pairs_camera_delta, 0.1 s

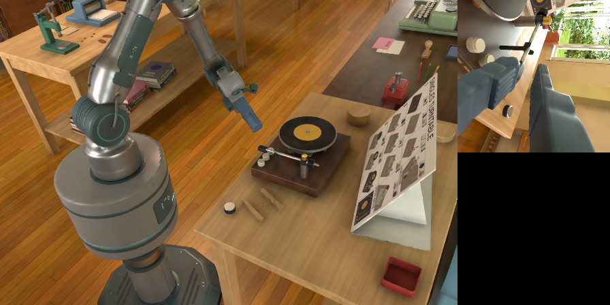R 84 -85 1244, 49 74 -46, -23 -40 -89, 17. Base. Camera 876, -10 -77 -63

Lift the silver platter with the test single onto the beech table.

position x=+20 y=-24 z=+26 rotation rx=-14.9 ry=-11.0 rz=-9.3 | base forward=+0 left=+0 turn_left=+0.0
